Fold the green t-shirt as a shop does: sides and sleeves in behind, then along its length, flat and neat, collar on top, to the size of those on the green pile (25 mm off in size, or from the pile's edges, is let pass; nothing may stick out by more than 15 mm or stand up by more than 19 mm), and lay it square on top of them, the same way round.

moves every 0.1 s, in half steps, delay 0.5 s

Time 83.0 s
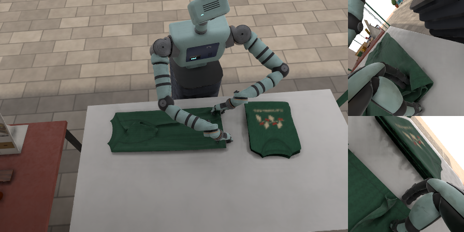C560 R559818389496600500600504503041t513512604i518565606m504565605e478773428 L557818437495600499600505503038t512486605i517435606m503435606e643764474

R492504502i500494500m500495500 L496502500t500495500i500506500m500506500
R492504502t500504501i500493500m499495500 L496502500t500495500i500508500m500506500
R492504500i500493500m499495500 L494504502t500495499i500508499m500506499
R492504500t501504501i500493500m500495500 L494504502t500494499i500508499m500506499
Rt501505500i500493499m500495500 L496502500t500494500i500509499m500506500
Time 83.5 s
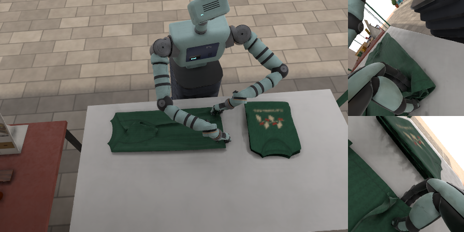C560 R558818389496600500600504503029t512516604i518558606m504558605e477773428 L555818437495600499600505503026t512480605i517442606m503442606e642765473

R494506500t501505500i500492499m500494500 L496502500t500496500m500505500
R492504500t500506500i500493499m500494500 Lt500496500i500507499m500505500
R492504502t500506500i500494499m500494500 L498504502t500494500i500507498m500506500
R494504502t500506500i499494498m500494499 L496502502
R494504500t500506499m500493499 L496502500t501497499i500502499
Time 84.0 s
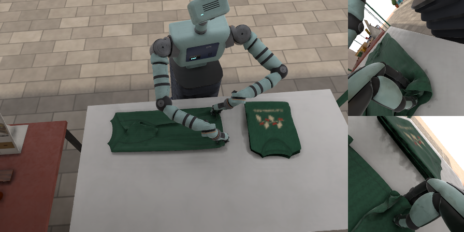C560 R556818389497600500600503503016t512522605i518549606m503551606e476773428 L553818437495600499600505503011t512474604i517451606m503450605e641765472

R492504500t501503499i499497499m500497499 L496504500t501491497i500505498m500503498
R492504500t501508498i499495498m501496498 L494504500t501486496i499508497m501504498
R492504500t502512497i499492497m501495497 L494502500t502483495i499509497m501504498
Rt502513496i499491496
hold
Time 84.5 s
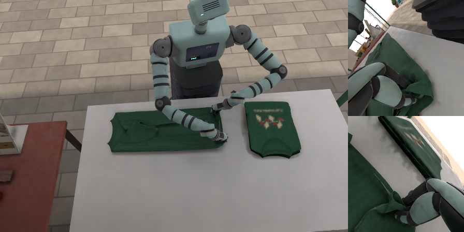C560 R555818389497600500600503503003t512527605i518542605m503544606e474773428 L552818436495600499600505503003t512472606i518457606m503456606e640765471

hold
hold
hold
hold
Rt502514496i498490496m500494497 Lt502482494i499510496m500505498
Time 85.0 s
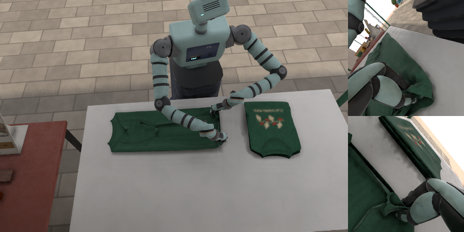C560 R554818389497600500600503503000t512530605i518541605m504543606e473774428 L552818436495600499600505503001t512472606i518458605m504457605e639765471

R496502500t502520492i498485493m500492495 L498500502t503475490i498514493m500507496
R496494500t503522491i498484492m501491495 L498490502t503473489i498515493m500508496
R494484500 L496480502m500508496
R494474502i499484492 L496474502t503473489i497516492
R496470502 L496472502
R496470502 L496472502
R496474502 L496474502
R498484502 L498484502
hold
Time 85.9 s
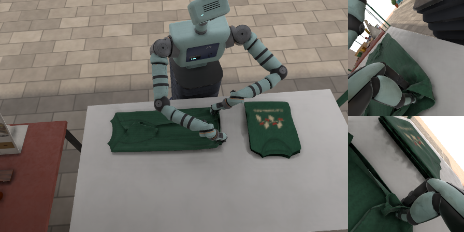C560 R554816388497600500600503503000t512530604i518541605m504542605e473773427 L551816436495600499600505503000t512471605i517458605m503459605e639764470

hold
hold
hold
hold
R500498504
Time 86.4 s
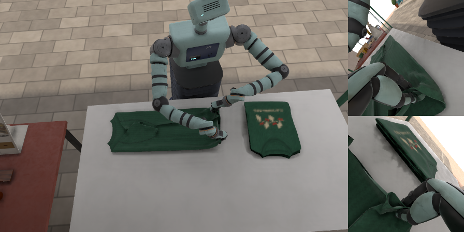C560 R553810389497600500600503503000t513530604i517541605m505542605e471770426 L551810436495600499600505503000t512471605i519459605m502459605e640761469

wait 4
R496494502 L498494502
R488478502 L488480502
R480460502500500498500 L478464500502498500500
R472448500500500496500 L472450500502498498500
R466440500500500494500 L468442500500500494500
R462436501500500494500 L462438501500502494500
R458436501502500496500 L456436501500500494500
